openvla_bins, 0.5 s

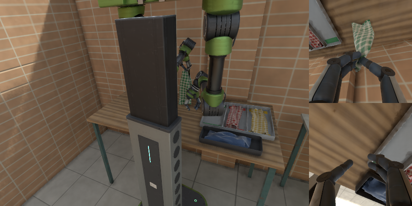R 275 37 1267, 9 86 50, 97 -19 15, 34, tips 0 -26 145, 12 25 146, -12 25 147. L 258 -273 1421, 28 72 64, -70 -31 65, 0, tips 0 4 142, 12 -7 145, -12 -6 145. Base. Camera 771, -8 -88 -47

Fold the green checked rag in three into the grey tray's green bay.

136 137 104 129 140 135 70 128 128 128 128 128 128 128 128 128 135 122 82 145 141 116 0 128 128 128 128 128 128 128 128 128 128 128 128
